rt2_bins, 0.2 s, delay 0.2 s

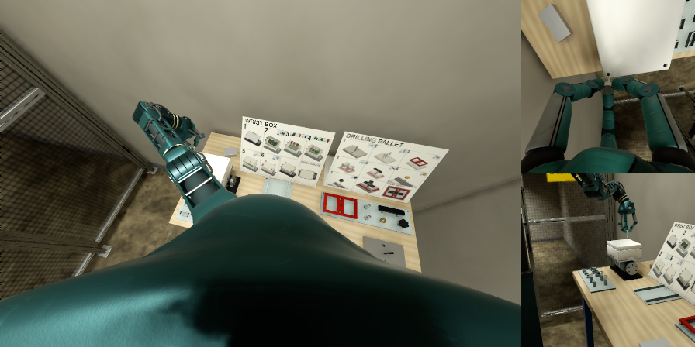R 552 317 211, 2 2 -100, -60 80 1, 14, tips 0 -16 152, 13 8 151, -13 7 152. Base. Camera 93 2 853, 45 1 -89, 1 -100 0

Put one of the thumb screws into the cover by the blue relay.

0 128 127 127 127 128 204 254 128 128 128 128 128 128 128 128 128 128 128 128
